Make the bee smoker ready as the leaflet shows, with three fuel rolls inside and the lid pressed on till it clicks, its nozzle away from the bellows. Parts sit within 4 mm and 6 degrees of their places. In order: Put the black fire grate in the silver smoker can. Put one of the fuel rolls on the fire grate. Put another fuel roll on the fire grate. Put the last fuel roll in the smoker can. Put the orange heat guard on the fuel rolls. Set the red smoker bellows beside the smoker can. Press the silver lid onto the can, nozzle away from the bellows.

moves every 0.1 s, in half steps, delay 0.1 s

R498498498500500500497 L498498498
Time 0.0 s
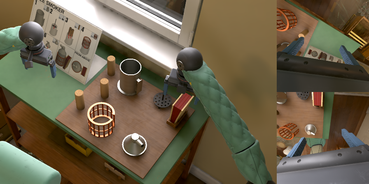C554 R556799458500600500594500467110e616799362 L416813495499600500406499534110e304812489

R498500504
R498504512500500500490e496494514
R492516532e492480520
R486528554500500500490e486470532
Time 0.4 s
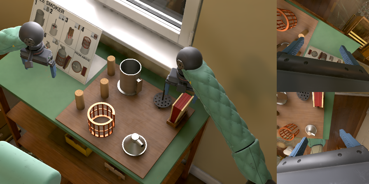C554 R556800460500600500594500466098e616798362 L416813495499600500406499534110e304812489

R484534570e482460540
R486536576502500500491e478466550
R488534574
R490536574502500500490
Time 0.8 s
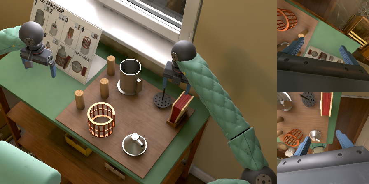C554 R553809476500600499594500466079e612790369 L416813495499600500406499534110e304812489

R488536574e476506570
R488536572500500498491
R488534570
R488536570502500500492
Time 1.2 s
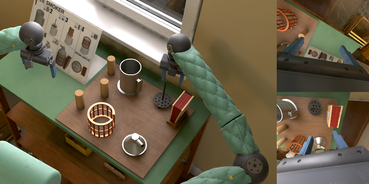C554 R551818494500600499594499467060e607792385 L416813495499600500406499534110e304812489

R488542566
R490548556502500500494
R494556544e482522542
R498562532
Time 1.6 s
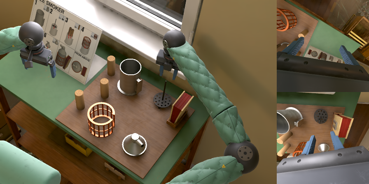C554 R549828506500600499594500467046e603795393 L416813495499600500406499534110e304812489

R500556520
R500538508
R500518502
R500504498502500500503
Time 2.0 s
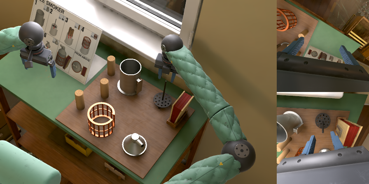C554 R549839511500600500594500467046e602799397 L416813495499600500406499534110e304812489

hold
R500496498500500500500
R500496498500500500496
hold
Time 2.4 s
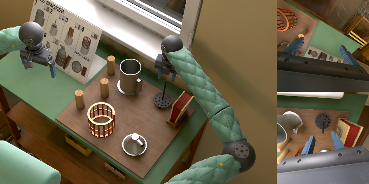C554 R549839511500600500594500467049e602800397 L416813495499600500406499534110e304812489

hold
R498498498
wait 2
R498494496
hold
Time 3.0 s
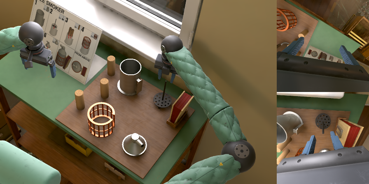C554 R548839511500600500594500467045e602800397 L416813495499600500406499534110e304812489

hold
hold
R502506498500500500496
R504514500500500500488
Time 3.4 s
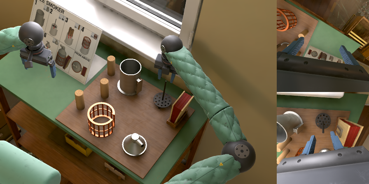C554 R548839511500600500594500467045e602800397 L416813495499600500406499534110e304812489

R504530500
R502542500500500498491
R502548500
R504546498500500500500
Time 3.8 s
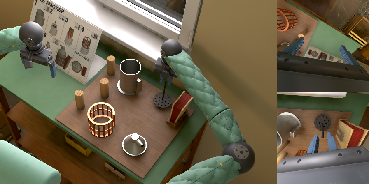C554 R549847511501600500594499467026e603803397 L416813495499600500406499534110e304812489

R504534496e498516506
R502518498
R500506498
R498500498500500500503
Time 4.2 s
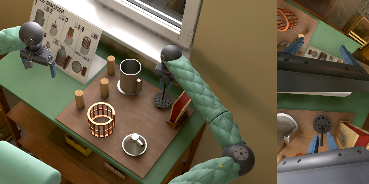C554 R550854511501600500594499467026e603805396 L416813495499600500406499534110e304812489

hold
R500496498500500500495
hold
hold
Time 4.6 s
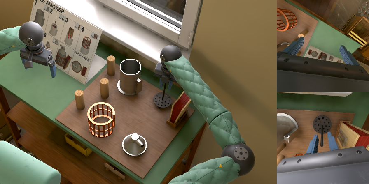C554 R550854511501600500594499467024e603805396 L416813495499600500406499534110e304812489

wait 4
R500496498
hold
hold
hold
R500498498500500500495
R498498500500500500490
hold
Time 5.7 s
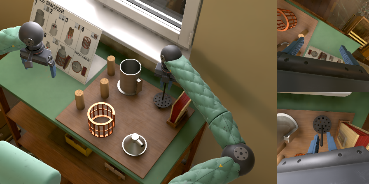C554 R550854511501600500594499467019e603805396 L416813495499600500406499534110e304812489

R498498500
R498498498500500500486
hold
hold
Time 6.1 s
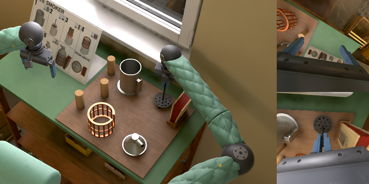C554 R549854511501600499594499467006e603805397 L416813495499600500406499534110e304812489

hold
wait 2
R498488500
R496476502
R496456502
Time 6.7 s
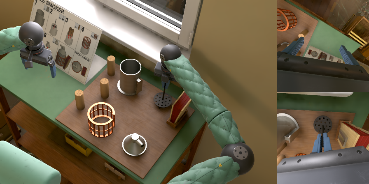C554 R549853512501600499594499467006e603805397 L416813495499600500406499534110e304812489

R494440502502500500500
R488430502
R484426504
R482420510e478468528
